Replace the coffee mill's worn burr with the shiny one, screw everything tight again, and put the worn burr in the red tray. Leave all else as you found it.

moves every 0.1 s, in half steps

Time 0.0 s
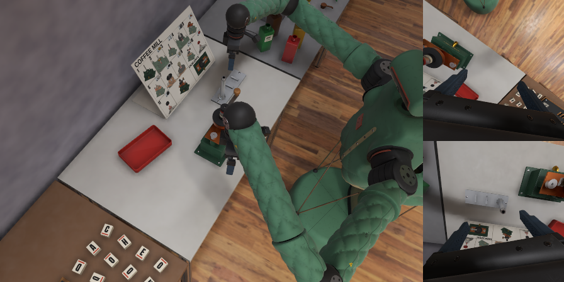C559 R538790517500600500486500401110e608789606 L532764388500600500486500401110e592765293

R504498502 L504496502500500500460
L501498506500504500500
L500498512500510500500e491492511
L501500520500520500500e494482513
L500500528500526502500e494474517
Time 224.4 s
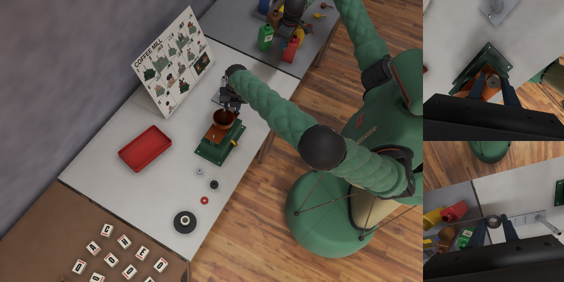C559 R593791538500600500450500414033e664773635 L538817469500600500600500495036e587708364

L502498498500584500500e461550477
L502498498500590500500
L502496498500588500500e462552479
L502498496500586500500
L502498498500582500500e468546486
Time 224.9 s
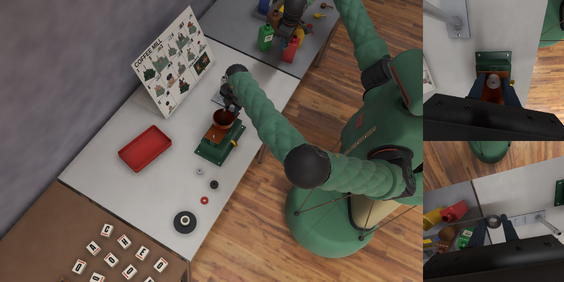C559 R593791538500600500450500414033e664773635 L538817469499600500566500425036e579720356

L502498498500572500500
L502496498500558500500
L502498498500540500500e482526500
L502498498500520500500
L502496498
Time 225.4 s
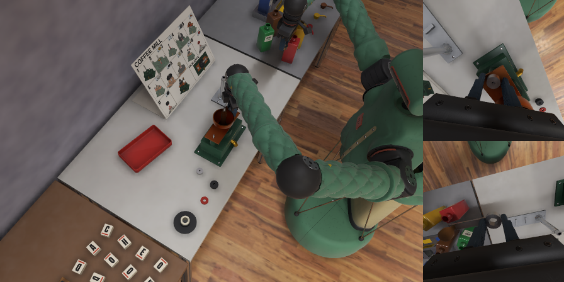C559 R593791538500600500450500414033e664774635 L538817469499600500525500403036e575726353

hold
hold
L501498496502500500464
hold
L502498498
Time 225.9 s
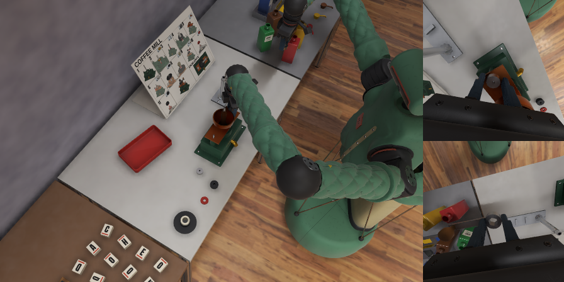C559 R593791538500600500450500414033e664774635 L538817469499600501525501403036e575726352

hold
hold
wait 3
L504498499500490500500
L504498499500474500500
L504498499500454500500e503484523
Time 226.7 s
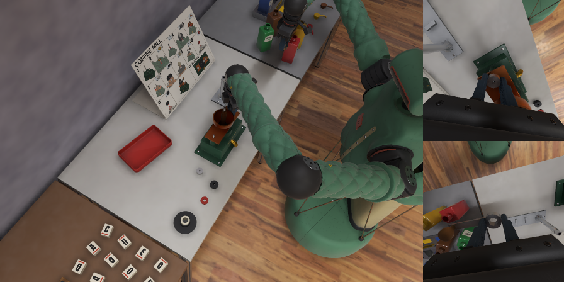C559 R593791538500600500450500414033e664774635 L538817469499600501530501405026e576725353

L504498499500436500500
L502498498500426500500e512472530
L502498498500416498500
L502498498500412498500e519464539
L502498498500410500500
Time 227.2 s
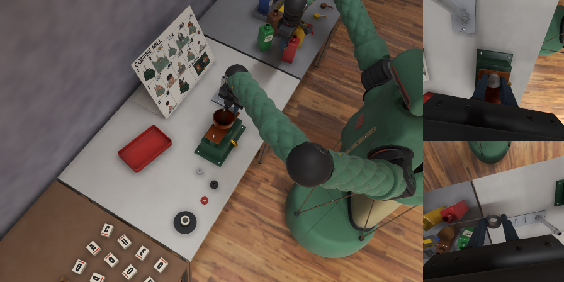C559 R593791538500600500450500414033e664774635 L538817469500600500586501449026e582715358

L502498498500412500500
L502498498500418500500e519468541
L502498498500428500500
L502498498500442500500
L502498498500460500500
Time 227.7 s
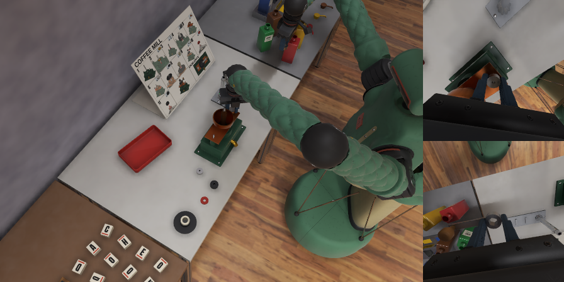C559 R593791538500600500450500414033e664773635 L538817469500600500599500513026e589706366

Le501496522
L502498498500496500500
hold
hold
L502498498500500500515
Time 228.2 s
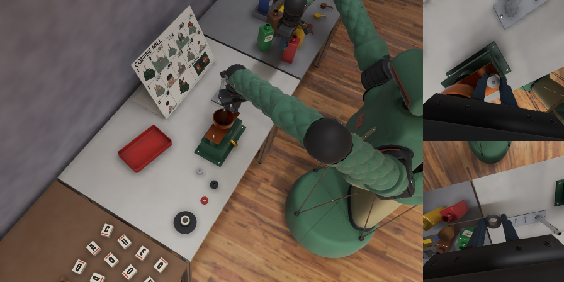C559 R593791538500600500450500414033e664774635 L538817469500600500597500526026e590704368

L502498498500500500510
hold
hold
hold
hold
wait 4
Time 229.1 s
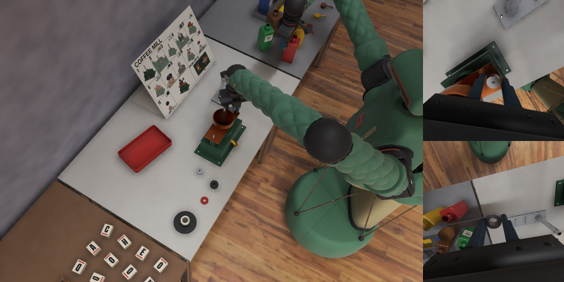C559 R593791538500600500450500414033e664774635 L538817469500600500597500526036e590704368

L502496498500508500500
L502496498500526500500
L500498498500546500500
L501498496500562500500e464540481
L500498498500574500500
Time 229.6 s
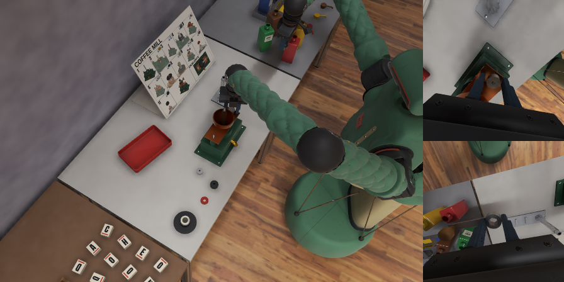C559 R593791538500600500450500414033e664773635 L538817469500600500599500487036e586709363

L502498498500582500500e461548477
L502498498500588500500
L502496498500590500500e462552479
L502498496500586500500
L502498496500580500500e467546488
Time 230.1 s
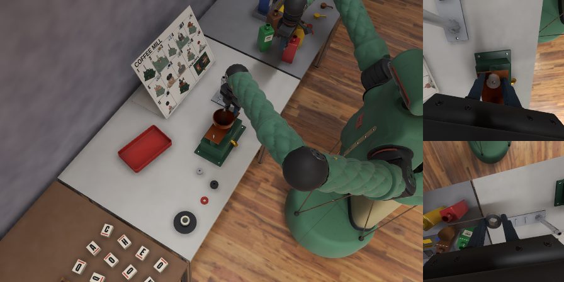C559 R593791538500600500450500414033e664774635 L538817469499600500560500420036e578720355

L502498498500572500500
L502498498500558500500
L502498498500540500500e482526500
L502496498500518500500
L502496498
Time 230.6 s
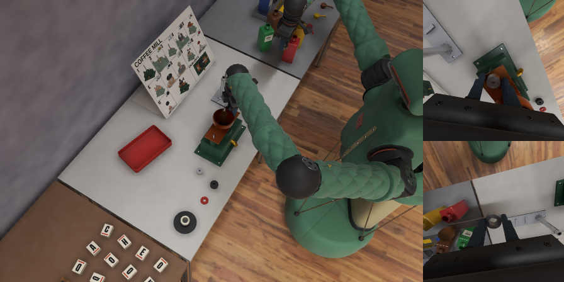C559 R593791538500600500450500414033e664773635 L538817469500600500525500403036e575726352

hold
hold
L502498498500500500464
hold
hold
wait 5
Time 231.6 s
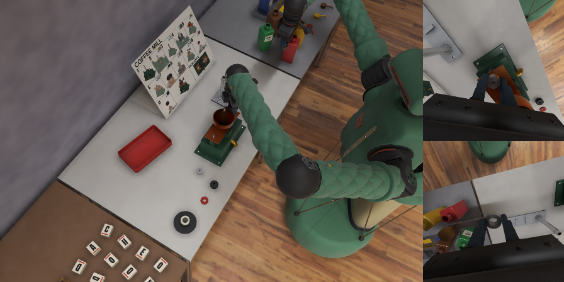C559 R593791538500600500450500414033e664773635 L538817469500600500525500403026e575726353

L500498498502490500500
L502498498502474500500
L502498498502454500500e506486519
L502498498502438500500
L502498498500426500500e513472526
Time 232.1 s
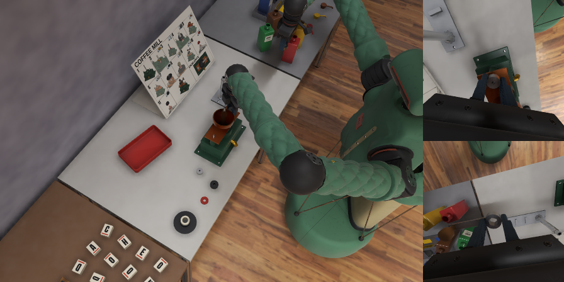C559 R593791538500600500450500414033e664774635 L538817469500600500548500412026e577722355

L502498498500416500500
L502498498500414500500e518466533
L502498498500410500500
L502498498500414500500e521464539
L502498496500418500500
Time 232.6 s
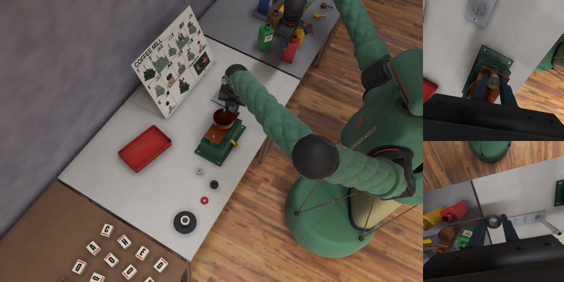C559 R593791538500600500450500414033e664774635 L538817469500600500598500480026e584711362

L502498496500428500500
L502498496500442500500e516476536
L502498496500460500500
L502498496500480500500
hold
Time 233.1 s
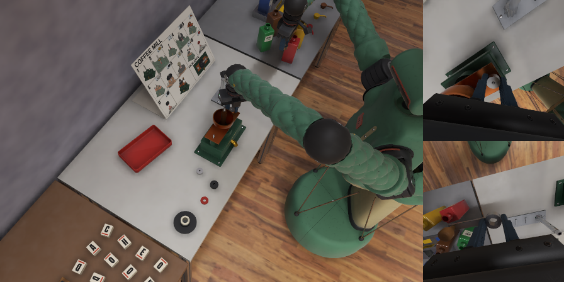C559 R593791538500600500450500414033e664773635 L538817469500600500597500526026e590704367

hold
L502498496500500500514
L502498496500500500510
hold
hold
hold
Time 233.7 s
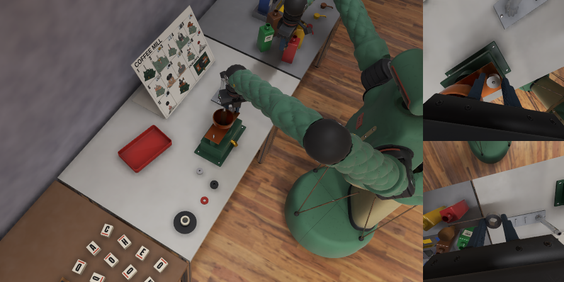C559 R593791538500600500450500414033e664773635 L538817469500600500597500526036e590704367

hold
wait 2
L502496498500504502500
L502496498500518502500
L502496498500536500500
L501498496500554500500
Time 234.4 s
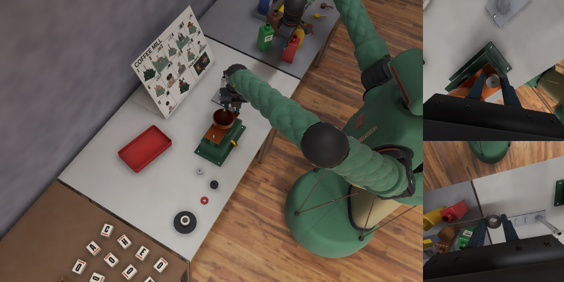C559 R593791538500600500450500414033e664773635 L538816469499600500600501507036e588706366

L501498496500568500500e462544479
L502500496500578500500
L502498500500586500500e460552479
L502498498500588500500
L502496498500588500500e464550483
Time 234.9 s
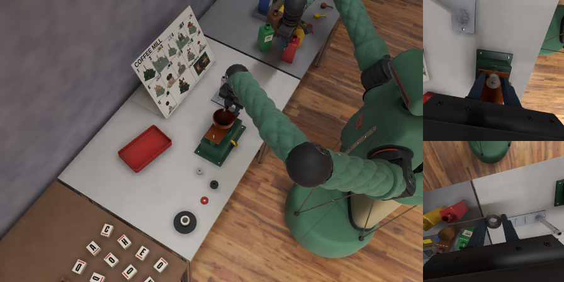C559 R593791538500600500450500414033e664774635 L538817469499600500577501436036e580717357

L502496498500584500500
L502496498500576500500e469544490
L502500496500566500500
L502498498500550500500
L502498498500530500500e485520504
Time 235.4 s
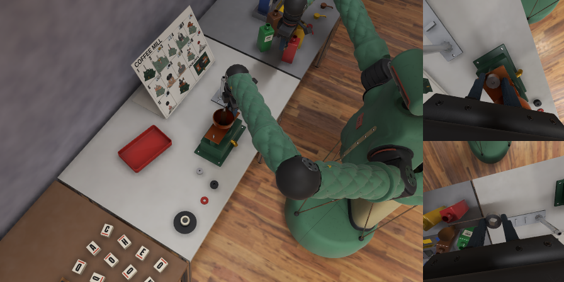C559 R593791538500600500450500414033e664773635 L538817469499600500529500404036e575727352

hold
L502496498
hold
L500498498500500500464
hold
L502498498
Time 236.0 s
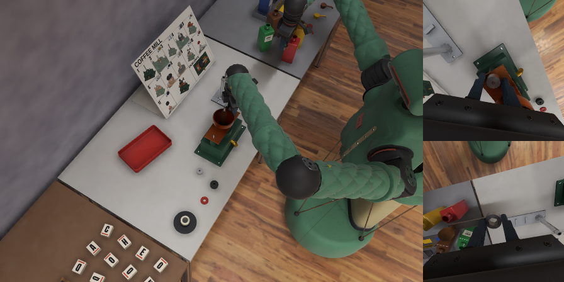C559 R593791538500600500450500414033e664774635 L538817469500600500525500403036e575727352

hold
hold
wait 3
L502496498500498500500
L502496498500482500500
L502496498500464500500
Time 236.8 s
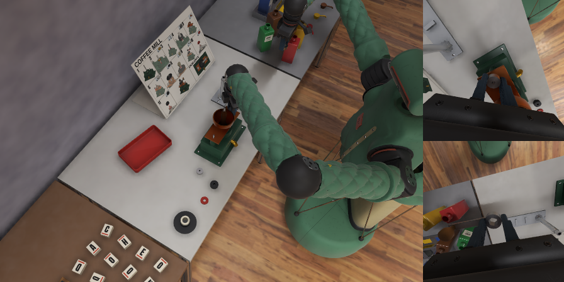C559 R593791538500600500450500414033e664774635 L538817469500600500530500405026e575726353

L502496498500444500500e507480521
L502496498500432500500
L502496498500420500500e515470528
L502496498500414500500e518464533
L502496498502410500500
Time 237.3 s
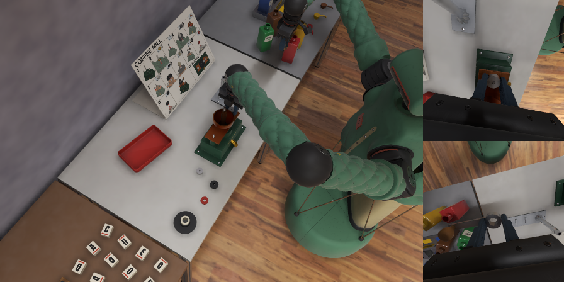C559 R593791538500600500450500414033e664774635 L538817469500600500582500443026e580717358

L502496498500412500500e521464537
L502496498500416500500
L502496498500422500500e519468539
L502496498500434500500
L502496498500450500500
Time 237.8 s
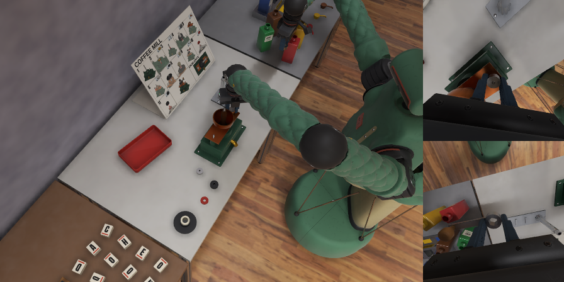C559 R593791538500600500450500414033e664773635 L538817469500600500599500517026e588707365

L502496498500472500500
hold
hold
L502496498500500500515
L502496498500500500510
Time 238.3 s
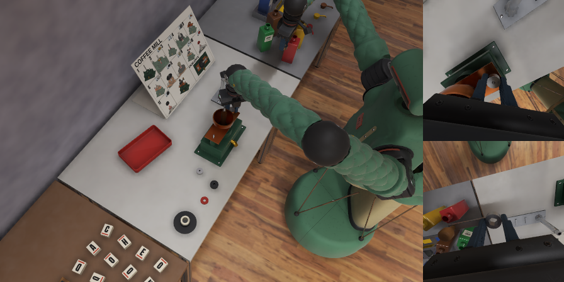C559 R593791538500600500450500414033e664773635 L538817469500600500597500526027e589705367

hold
hold
L501498496
hold
hold
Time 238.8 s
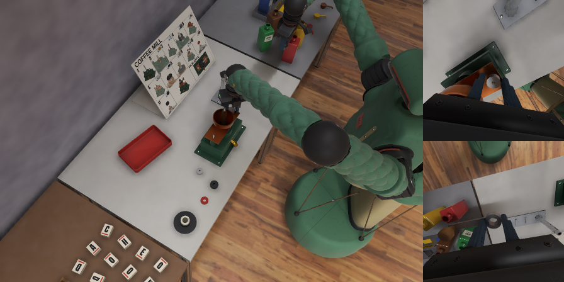C559 R593791538500600500450500414033e664773635 L538817469500600500597500526036e589705367

hold
L502496498500502502500
L502496498500516502500
L502498498500536500500e476524495
L501500496500556498500
L500498498500570500500e464544481
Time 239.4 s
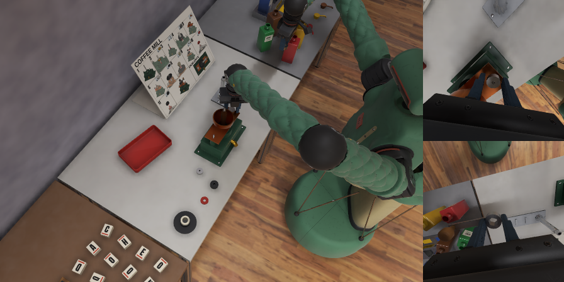C559 R593791538500600500450500414033e664773635 L538817469500600500600500501036e586708364

L502498498500578500500
L504496499500586500500e460550479
L502496498500588500500
L502498498500590500500e462552481
L502500498500584500500
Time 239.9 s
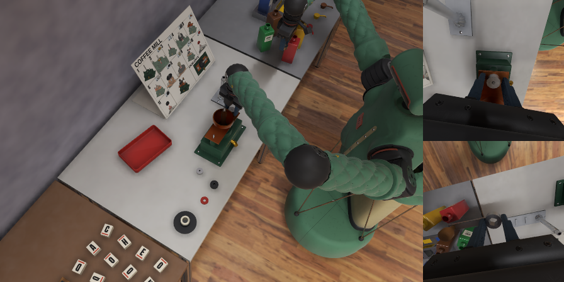C559 R593791538500600500450500414033e664773635 L538816469499600500576500436036e579720356

L500498498500576500500e471544490
L502498498500564498500
L502496498500550498500
L502496496500530500500e486518502
hold
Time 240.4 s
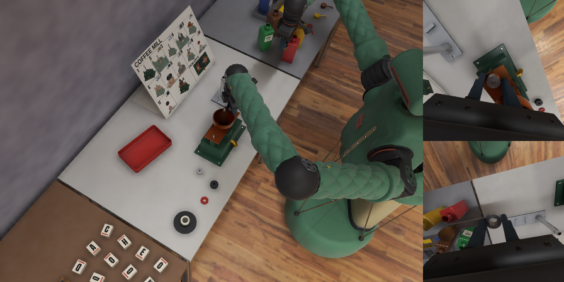C559 R593791538500600500450500414033e664773635 L538817469500600500526500403036e574727352

hold
hold
L500498498500500500464
hold
hold
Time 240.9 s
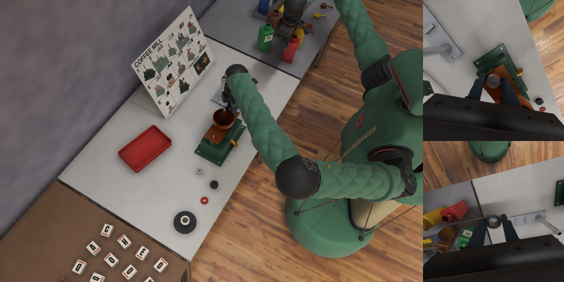C559 R593791538500600500450500414033e664773635 L538817469500600500526500403036e575727352

hold
hold
hold
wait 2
L502496498502498500500
L502496498502484500500
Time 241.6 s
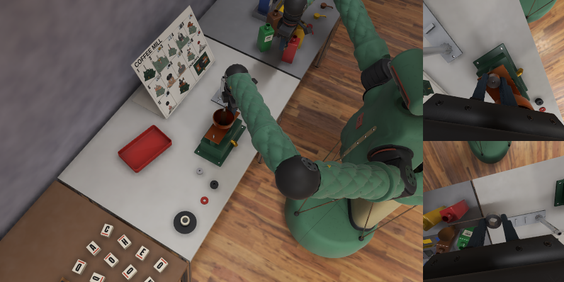C559 R593791538500600500450500414033e664773635 L538817469500600500528500404026e575727352

L502496498500464500500
L502496498500446500500e507482521
L502496498502430500500
L502498498502420500500e515470528
L502496498500414500500
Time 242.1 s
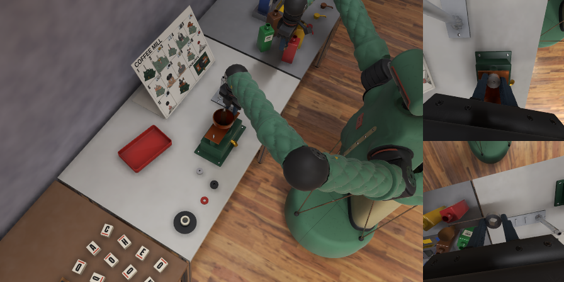C559 R593791538500600500450500414033e664774635 L538817469500600500577500436026e579720356

L502498498500412500500e519464537
L502498498500410502500
L502498498500414502500
L502498498500422500500e519468539
L502498498500436500500
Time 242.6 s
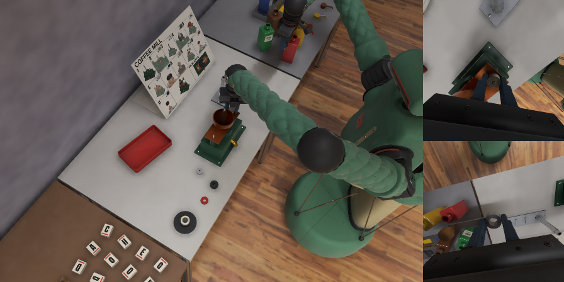C559 R593791538500600500450500414033e664774635 L538817469500600500600500502026e586709363

L502498498500450502500
L502498498500472502500
L502498498500490500500
hold
hold
L502498498500502500514
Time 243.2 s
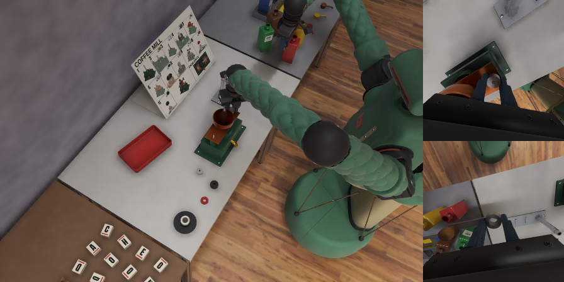C559 R593791538500600500450500414033e664774635 L538817469500600500596500526026e589705366

L502498498500502500510
hold
hold
hold
hold
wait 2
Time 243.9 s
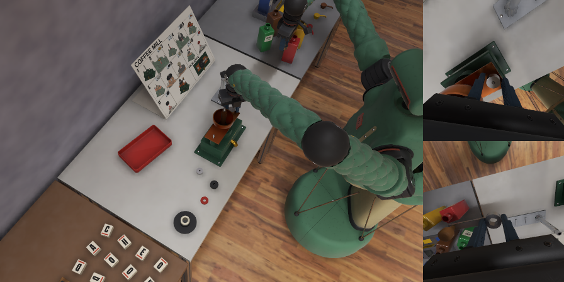C559 R593791538500600500450500414033e664773635 L538817469500600500597500526036e589705366

L500496498500508500500
L500496498500526500500
L502498498502546500500e473528490
L502498498502562500500
L502498498500576500500
